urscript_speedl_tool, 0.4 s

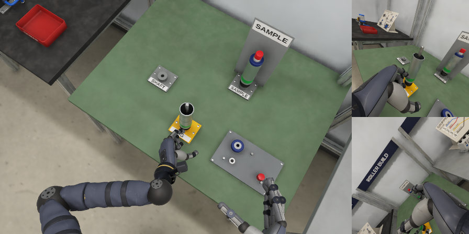R 148 594 45, -43 10 90, 90 13 42, 96, tips 15 -12 123, 21 106 124, 4 106 125, -13 107 122, -28 104 102. L 41 903 241, 67 62 39, 50 0 -86, 46, tips 15 -5 124, 15 -89 126, 6 -44 74, -10 -41 66, -21 -39 59. Camera 1052, 0 94 34, 100 0 0

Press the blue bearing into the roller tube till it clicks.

speedl(in_tool([0.000, 0.000, 0.000, 0.00, 0.00, 0.00]), a=5) # right
rq_move(0) # right
set_thumb([0.000, 0.000, 0.000]) # right
set_index([0.000, 0.000, 0.000]) # right
set_middle([0.000, 0.000, 0.000]) # right
set_ring([0.000, 0.000, 0.000]) # right
set_little([0.000, 0.000, 0.000]) # right
speedl(in_tool([0.029, 0.122, 0.172, -0.06, -0.06, 0.04]), a=5) # left
rq_move(134) # left
set_thumb([0.001, 0.007, 0.000]) # left
set_index([0.000, -0.005, 0.000]) # left
set_middle([0.003, 0.000, -0.001]) # left
set_ring([0.000, 0.003, 0.000]) # left
set_little([-0.001, 0.001, 0.004]) # left
